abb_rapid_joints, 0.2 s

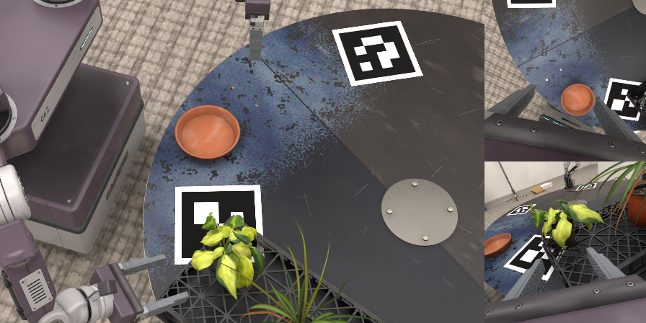R joints 49 74 86 74 69 21, 480 -314 332, 60 68 -43, 75 -66 0, 80. L joints 1 35 78 0 67 14, 496 193 507, 0 0 -100, 26 -97 0, 110. Torso joints 155. Camera 760 -860 1718, -14 52 -85, 96 29 2
T_ROB_R: MoveAbsJ [49.0,73.9,86.1,74.0,68.9,21.2], vmax, fine, tool0;
T_ROB_R: g_MoveTo 80.0;
T_ROB_L: MoveAbsJ [0.9,35.0,78.2,0.1,66.7,13.9], vmax, fine, tool0;
T_ROB_L: g_MoveTo 110.0;
Set_torso [155.0];

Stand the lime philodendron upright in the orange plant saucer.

T_ROB_R: MoveAbsJ [48.8,73.9,86.0,74.2,68.9,21.3], vmax, fine, tool0;
